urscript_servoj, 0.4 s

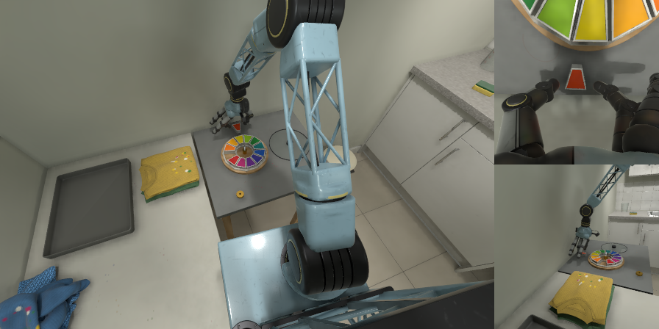R joints 5 44 13 99 -18 31 -76, 787 53 48, 14 1 -99, -6 100 0, 63, tips 0 -45 176, 30 125 157, 0 42 178, -30 125 157. Torso joints 505. Camera 10 187 825, 55 -13 -83, -23 -97 0
servoj([0.0941, 0.7666, 0.2289, 1.7263, -0.3071, 0.5434, -1.3193])
rq_move(149)
set_thumb([0.000, -0.045, 0.176])
set_index([0.030, 0.125, 0.157])
set_middle([0.000, 0.042, 0.178])
set_ring([-0.030, 0.125, 0.157])
set_torso([0.505])

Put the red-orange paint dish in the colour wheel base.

servoj([0.0884, 0.7811, 0.2229, 1.7293, -0.3122, 0.5253, -1.3130])
rq_move(151)
set_middle([0.000, 0.041, 0.178])
set_ring([-0.030, 0.124, 0.157])
